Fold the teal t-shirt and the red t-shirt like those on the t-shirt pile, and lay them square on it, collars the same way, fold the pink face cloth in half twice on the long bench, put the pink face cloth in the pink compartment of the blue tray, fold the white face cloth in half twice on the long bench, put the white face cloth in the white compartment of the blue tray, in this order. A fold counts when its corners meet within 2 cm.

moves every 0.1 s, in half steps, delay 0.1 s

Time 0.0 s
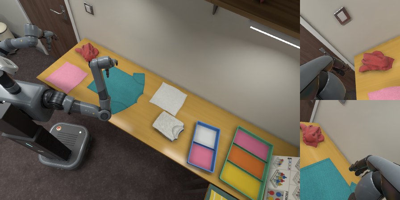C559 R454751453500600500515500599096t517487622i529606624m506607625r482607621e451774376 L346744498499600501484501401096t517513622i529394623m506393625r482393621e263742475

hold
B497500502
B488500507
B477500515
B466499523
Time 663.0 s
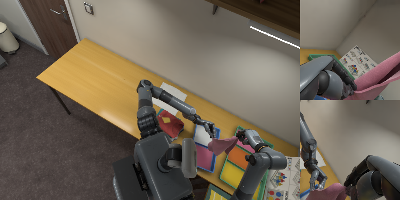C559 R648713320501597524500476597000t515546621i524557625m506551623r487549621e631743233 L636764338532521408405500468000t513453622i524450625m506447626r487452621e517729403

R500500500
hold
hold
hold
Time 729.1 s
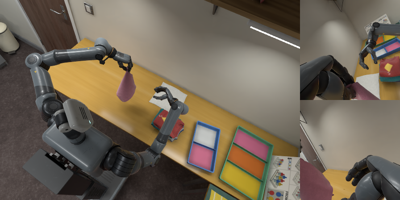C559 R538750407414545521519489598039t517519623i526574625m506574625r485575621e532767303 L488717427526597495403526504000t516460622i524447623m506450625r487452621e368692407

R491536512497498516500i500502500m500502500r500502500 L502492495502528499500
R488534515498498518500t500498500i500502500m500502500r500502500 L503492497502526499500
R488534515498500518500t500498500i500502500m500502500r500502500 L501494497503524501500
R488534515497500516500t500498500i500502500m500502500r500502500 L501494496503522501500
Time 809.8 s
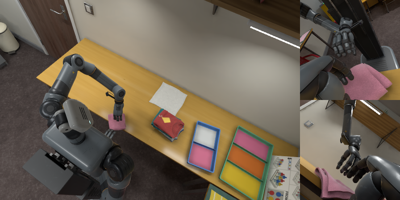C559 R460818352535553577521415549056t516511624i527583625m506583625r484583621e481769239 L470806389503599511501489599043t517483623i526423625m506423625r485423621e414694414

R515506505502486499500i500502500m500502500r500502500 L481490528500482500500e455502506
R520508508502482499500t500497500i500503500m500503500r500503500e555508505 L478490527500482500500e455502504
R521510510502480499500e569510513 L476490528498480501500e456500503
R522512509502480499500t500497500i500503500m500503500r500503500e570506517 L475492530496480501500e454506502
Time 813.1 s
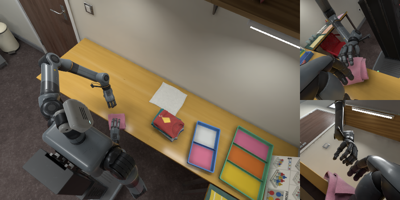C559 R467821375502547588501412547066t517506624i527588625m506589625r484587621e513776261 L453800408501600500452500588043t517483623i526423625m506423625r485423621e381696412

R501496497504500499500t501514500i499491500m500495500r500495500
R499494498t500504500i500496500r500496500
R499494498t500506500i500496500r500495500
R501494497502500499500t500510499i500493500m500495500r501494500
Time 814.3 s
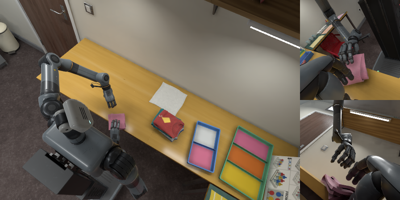C559 R467819374502544590501410544046t516514624i526576624m506578625r485577621e514776260 L453800409501600500452500588043t517483623i526423625m506423625r485423621e381696412

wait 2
Rt500501500
Rm500499500r500498500
R499500498502500499500t501506500i500497500m500498500r500494500
R501502497506500500500t500503500m500496500r500497500
R501504496508500499500t501508499i500496500m500497499r500496500
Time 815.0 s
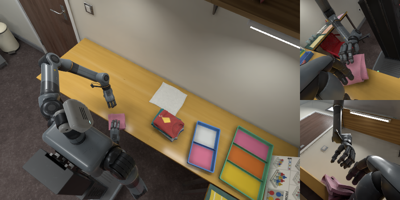C559 R467819374502543590500410543040t517519623i526575624m506576625r485573621e514776261 L453800408501600500452500588043t517483623i526423625m506423625r485423621e381696412

R499506496511500500500t500499500i500500501m500499500r500499500
R499506496511500500500t500500501i500499500m500499500r500498500
R501506496511500500500t500509499i500494499m500496500r500496500e502504518
R501504496508500499500t500502500i500495500m500497500r500497500
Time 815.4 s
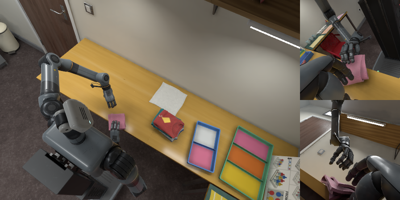C559 R467820373502536593501407536036t517521624i526573625m506574625r485571621e513777263 L453800408501600500452500588043t517483623i526423625m506423625r485423621e381696412

R501504497506500500500t500504500i500496500m500495500r500496500
R501504497t500502500i500497500m500495500e503500509
R501504497502500499500t501509498i500495499m500497499r500496500
R501504497t502522494i499488497m500494498r500496500
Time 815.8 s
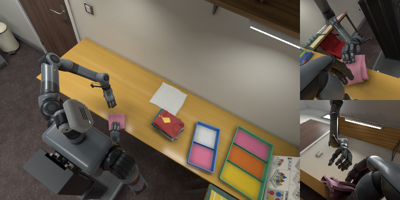C559 R467821372502532595500405532024t517527623i525567624m506567624r486567621e514777266 L453800408501600500452500588043t517483623i526423625m506423625r485423621e381696412

Rt502522493i499488497m500494498
R499502498t501519493i499489496m500494498r500497500
R500502500502500499500t500508497i499493498m500497499r500497500
R500502500t500507498m500497500
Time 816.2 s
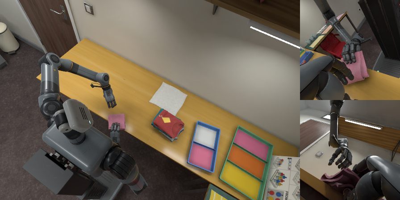C559 R467822372502532595500405532007t518539620i525562623m506564623r486563621e514777266 L453800408501600500452500588043t517483623i526423625m506423625r485423621e381696412

R500502500t500509497r500498500e506500511
Ri499491498m500496499r500498500
Rt500508498i499492498
Rr500498499
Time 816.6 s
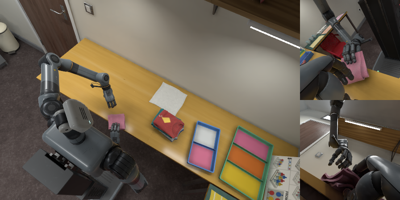C559 R467822372502531595500405531007t518538621i525562624m506563624r486560622e514777268 L453800408501600500452500588043t517483623i526423625m506423625r485423621e381696412

Rt501510497i499492498m500496499r500498499
R500502500t501512496i499490497m500495499
R498502501t500510497i499491498m500496499r500498500
Rm500496499
Ri499490497m500495498r500497500
Rt501514495i499489496m500494498
Rt501512496i499490497
Rm500495499
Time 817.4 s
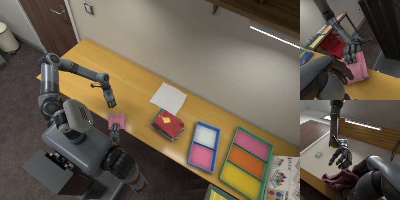C559 R467822372502531595500405531007t518538622i525561625m506562625r486559622e514777268 L453800408501600500452500588043t517483623i526423625m506423625r485423621e381696412

Rr500498499
R501502502t501517494i499487496m500494498r500497499
Rt502521491i499485494m500492496
Rt502524489i499482493m500491496
Rt503527487i498480492m500490496r500497499
Rt504530484i498478491m500489495
R501500502t504531484m500488495 L499498503
R501496502r500496499 L498496505
R501490502498500501500 L495494510500498500500t500501501i500499500m500499500
R499486503494500502500t504531483i498477490m500488495 L491490516497496499500
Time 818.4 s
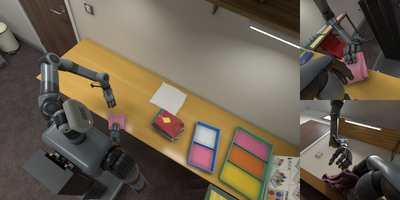C559 R467822372502531595500405531005t518540622i525561625m506561624r486558621e514777268 L453800409501600500452500588043t517483623i526423625m506423625r485423621e381695412

R498482501494500500500t503527487i498479492m500489496 L487484524497496499500t500501500r500499500
R501478502494500500500t502521491i499483494m500491497 L485480529497494499500
R503476503492500501500t501514495i499487496m500493498r500498500 L484478531497494499500t500501500m500499500r500499500
R503478503489500500500r500498500 L481476535497492499500r500499500
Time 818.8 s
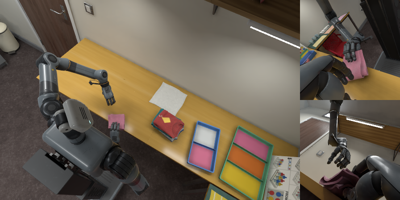C559 R467818372502535593500406535005t518539622i525561625m506560625r487555621e516776265 L450797413502600499449502586045t517484624i526422625m506422625r485422621e378695411

R502480506489500500500r500498500 L481474535497492499500t500501500i500499500m500499500r500499500
R501478508487500500500 L481470535497490499500
R500474511483500500500 L483470534497490497500t500501500i500498500m500499500r500499500
R498472511481500501500 L483472530497490497500i500499500r500499500
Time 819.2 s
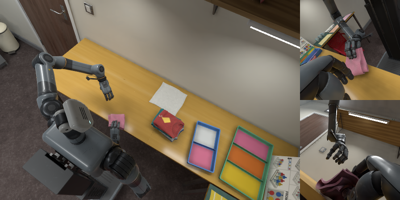C559 R467814373502544590501410544006t518538623i525560625m506560625r487554621e518774261 L446791421503600497444504583047t516485624i526422625m506421625r485422621e374693410

R498474513481500501500 L484472525497490497500t500501500i500499500m500499500r500499500
R499474515481500501500 L488474519497490497500r500499500
R502472516481500501500 L490476514497488497500t500501500i500499500m500499500r500499500
R502472516479500501500e464502471 L493478509495486498500r500499500
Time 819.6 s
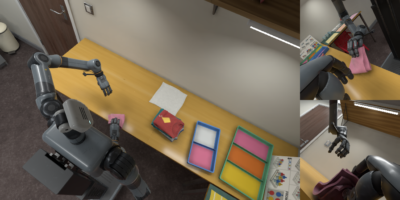C559 R467809376502556583501417556006t518537623i525560625m506560625r487554621e517773257 L443785426506600495438508578049t516486624i526421625m506420625r485421621e370692408

R500474517478500499500 L494480507495484498500t500501500i500499500m500499500r500499500
R499474520478500499500t501519493i499487495m500493497 L495480504494482496500r500499500
R499476522478500499500t502523490i499485494m500492496 L494480502493480494500t501502500i500499500m500499500r500498500
R501478519483500500500t502527488i499483493m500491496 L494482502495480493500i500499500m500499500r500499500
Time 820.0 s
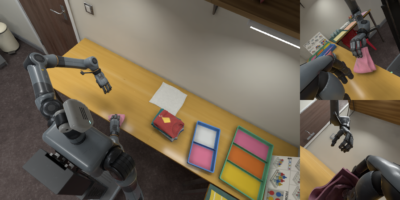C559 R467804380501569572501428569006t518537623i525560625m506559625r487553621e506774251 L442780428509599492429512570050t516487624i527420625m506420625r484420621e365691405

R504476516485502499500t503530486i498481492m500490496e389500487 L496484501495480493500
R505474519485502499500t504534483i498479491m500489495 L496482501495476493500t500501500i500499500m500499500r500499500
R503476525483500500500t504535481i498478490r500499500 L498480501494472489500
R498478524480500499500m500488495 L498480501494470489500t500501500i500498500m500499500
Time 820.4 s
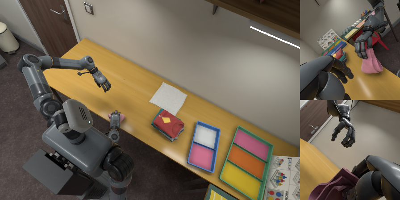C559 R468799384501577563502437577005t518538623i525559625m506559625r487553621e486775249 L441776428516598490420519557053t517488624i527419625m506419625r484418621e360690401

R497478520478500499500i498477490 L498482501494468489500m500499500r500499500
R496474518480500499500 L496482499493466488500t500501500m500498500r500499500
R496472518482498498500t505535481r500499500 L494480500495466487500m500499500
R496472518483498500500t505536481 L494480500497468486500t500501500i500499500m500499500r500499500
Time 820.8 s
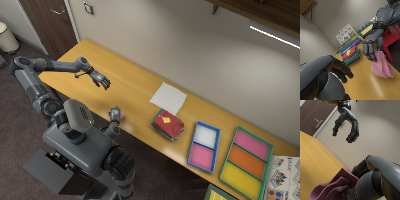C559 R467794388501585552501448585004t518538623i525559625m506558625r487553621e496779260 L441772429526596490411528535055t517489624i527417625m506417625r484417621e352690395

R499472520483498500500 L496482499497468486500t500501500r500499500
R501470519483498500500i498477490r500499499 L497484499497468486500t500502500i500499500m500499500r500499500
R501470521485498499500e513506559 L499484498500470487500t500501500r500499500
R501468521487496500500r500499500e522502560 L499486498500472489500t500501500i500499500m500499500r500499500
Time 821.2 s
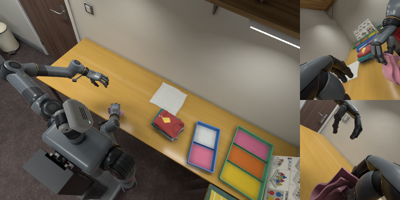C559 R467788392501591541500459591004t518537623i524558625m506558625r487552621e499781271 L441768429537593496408538512057t517490624i527416625m506416625r484416621e344689386

R507468519489496500500t504535482i498478490e519500551 L500488500500474489500
R516464515494496500500e513498540 L500490500500478489500
R524460514496496501500t503531486i498481492m500490496e516498532 L500492500502482493500
R536458510497496499500t502524491i499486495m500492497 L499494498501486496500t500501500m500499500r500499500
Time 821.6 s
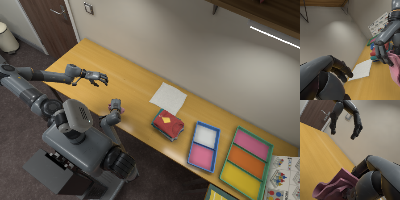C559 R468782396500594534497466594004t518537623i524558625m506558625r487552621e502781282 L441765429545589504411545494058t517491624i527416625m506416625r484416621e340688380

R548454504497494499500t501519493i499488496m500494498 L499496498501492496500
R559450499497494499500m500493497r500499499 L500498500501496497500
R565450497498494501500 L502498499500498500500
R568452499498492501500r500499500
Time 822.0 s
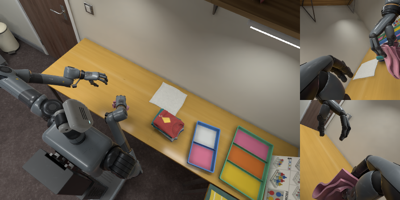C559 R478772397499595532493468594005t518536624i524558625m506558625r487552621e508780287 L441764429547588508413548488059t517491624i527416625m506415625r484415621e339687377

R567452497497492499500
R563454496497494499500
R556462495498496501500
R547472494500496500500
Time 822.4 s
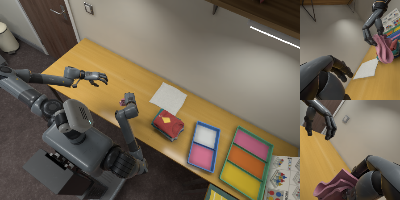C559 R492762396497595531488469594005t518536624i524558625m506558625r487551621e516777291 L441764429547588507413547488060t517491624i527416625m506415625r484415621e339687377

R534478494
R520486497499498498500
R508494499
hold
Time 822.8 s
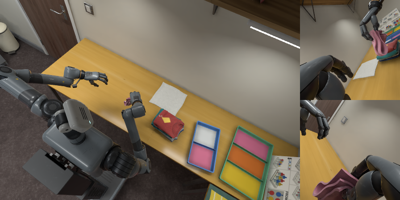C559 R500757395496595531486469594005t518536624i524558625m506558625r487551621e520776291 L441764429547588507413547488060t517491624i527416625m506415625r484415621e339687377

hold
hold
hold
hold
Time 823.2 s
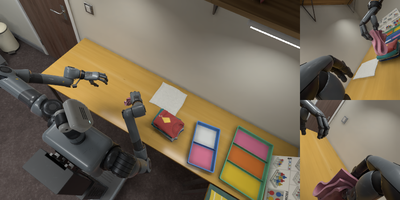C559 R500757395497595531486469594005t518536624i524558625m506558625r487551621e520776292 L441764429547588507413547488060t517491624i527416625m506415625r484415621e339687377

hold
hold
B500500497
B500500490
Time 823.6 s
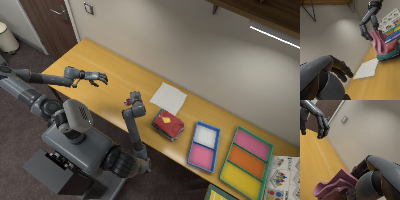C559 R500757395497595530486469594005t518536624i524558625m506558625r487551621e520776292 L441764429547588507413547488060t517491624i527416625m506415625r484415621e339687377

B500500481
B500500471
R504500499 L504500499 B500500463
B500500455
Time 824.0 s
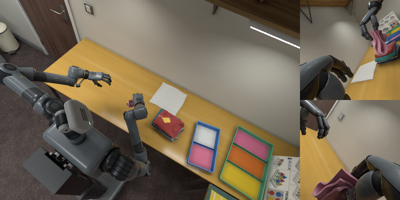C559 R506757391499595531492469595005t518536624i524558625m506558625r487551621e520776288 L449764429547588505412547493060t517491624i527416625m506415625r484415621e343687382

B500500449
L502500499 B500500442
B500500437
R501500497 B500500431
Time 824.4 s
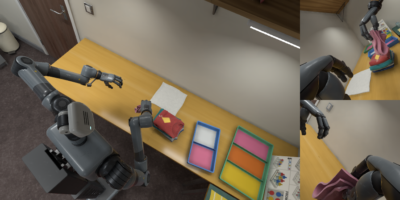C559 R520757379503595530507469595005t517536624i524558625m506558625r487551621e518776275 L471764425547588497412547507060t517491624i527416625m506415625r484415621e357687395

B500500426
B500500422
B500500419
B500500417
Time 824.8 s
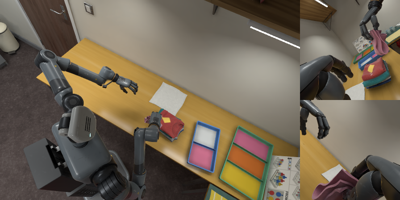C559 R537757358510595529528469591005t516536624i524558625m506558625r487551621e512776257 L498764414545588487416547526060t517491624i527416625m506415625r484415621e380687409

B500500415
B500500415
B500500416
B500500418
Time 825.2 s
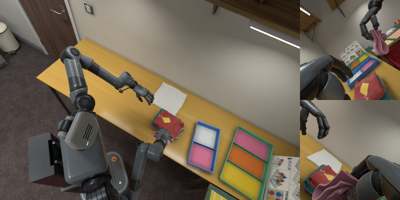C559 R549757330517595526549469581005t516536624i524558625m506558625r487551621e500776240 L526764394541588476425547546060t517491624i527416625m506415625r484415621e410687419

B500500420
B500500423
B500500428
B500500433
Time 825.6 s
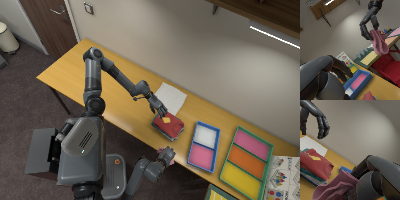C559 R554757303522595521567469568005t515536624i524558625m506558625r487551622e485776226 L546764370534588467438547563060t517491624i527416625m506415625r484415621e440687422

B500500439
B500500445
B500500452
B500500459
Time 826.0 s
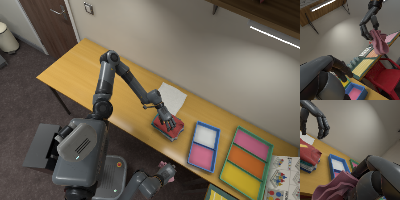C559 R553757282526595517578469555005t515536624i524558625m506558625r487552622e471776218 L558764349527588462450547573060t517491624i527416625m506415625r484415621e463687419

R501500502 B500500467
L499500503 B500500476
B500500485
R499498503 B500500493
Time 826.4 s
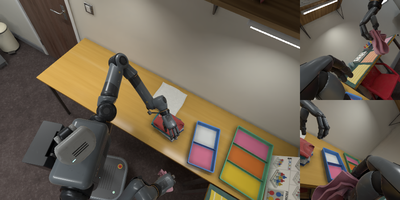C559 R552757271527595514582469547005t515536624i524558625m506559625r487552622e463776215 L562764338524588459457547577060t517491624i527416625m506415625r484415621e476687415

L499500503 B504500497
B514500495
B526500490
B537499484
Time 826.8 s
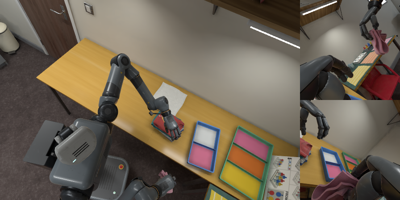C559 R554756269528595514583469546005t515536624i524558625m506559625r487552622e464776214 L565763336524588459458548577060t517491624i527416625m506415625r484415621e480687414

L511504496 B546499479
L507502495 B554499476
B560498475
B565498472
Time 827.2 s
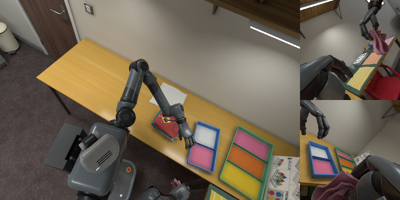C559 R573757257528595512586469541005t515536624i524558625m506559625r487552622e478776208 L589764323521588457463547580060t517491624i527416625m506415625r484415621e505687407

B567498472
R503502497 B566498474
B563498473
B559499476
